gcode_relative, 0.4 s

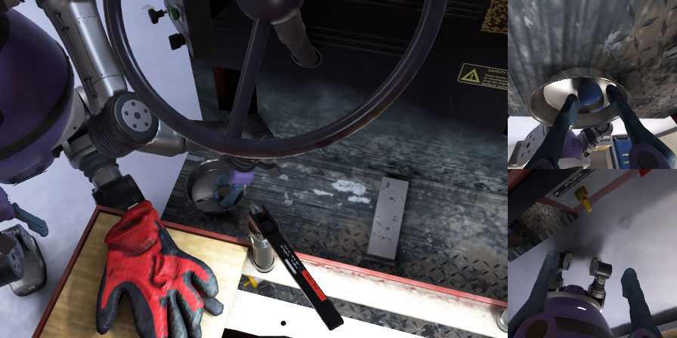R 404 -15 359, 0 0 -100, 0 -100 0, 100. L 313 406 36, -10 -38 -92, 97 -26 0, 45. Camera 1001 179 1217, -50 22 -84, 48 87 -5

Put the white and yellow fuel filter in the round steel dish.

T2 G91 G1 X2.8 Y-0.1 Z18.9 A0.0 B0.0 C0.3 S44.9
